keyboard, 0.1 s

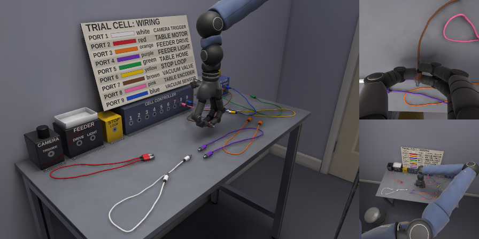R 106 458 963, -2 100 0, 71 1 70, 3, tips 0 -15 158, 15 7 160, -15 13 160. Camera 505, 0 41 91, 100 0 0

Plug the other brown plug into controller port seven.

> a4 r5 w8 e9 j1 x3
